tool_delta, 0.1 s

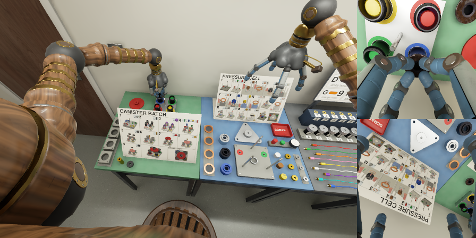R 424 485 540, 0 100 0, -95 0 31, 195, tips 0 -110 179, 109 0 179, 0 109 179, -109 0 179. L -130 773 748, 0 100 1, -67 0 -74, 19, tips 0 20 178, 19 0 178, 0 -19 179, -19 0 179. Base. Camera 1720, 0 82 57, 100 0 0

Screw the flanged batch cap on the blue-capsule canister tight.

R499500500500500500500t500500500i500500500m500500500r500500500 L500501504500500548508t500504503i504502502m501496502r496497502 B500500500
